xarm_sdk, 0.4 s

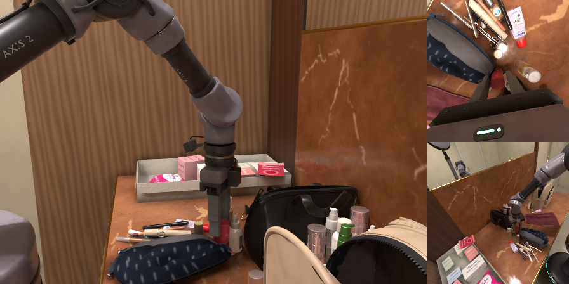R 492 237 69, 0 0 -100, 54 84 0, 44. Camera 325 -524 443, 19 95 -23, 98 -20 0
arm.set_servo_cartesian([491.8, 236.7, 68.8, -179.9, 0.1, 147.1])
arm.set_gripper_position(344)

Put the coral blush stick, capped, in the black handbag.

arm.set_servo_cartesian([491.9, 236.6, 66.3, -180.2, -0.1, 147.1])
arm.set_gripper_position(0)
